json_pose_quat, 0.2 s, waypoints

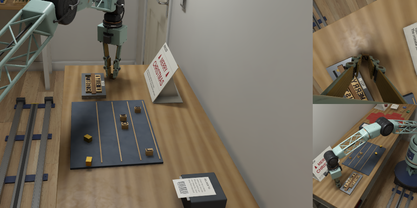R 1073 208 39, 0 0 -100, 14 -99 0, 24. Base. Camera -247 -744 820, 77 40 -51, 50 -86 7
{"arm": {"position": [1.073, 0.208, 0.039], "rotation": [0.001, 0.997, 0.072, 0.000], "gripper": 0.024}, "base": [0.000, 0.000, 0.000]}

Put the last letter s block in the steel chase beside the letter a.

{"arm": {"position": [1.073, 0.209, 0.056], "rotation": [0.001, 0.998, 0.066, 0.000], "gripper": 0.015}}
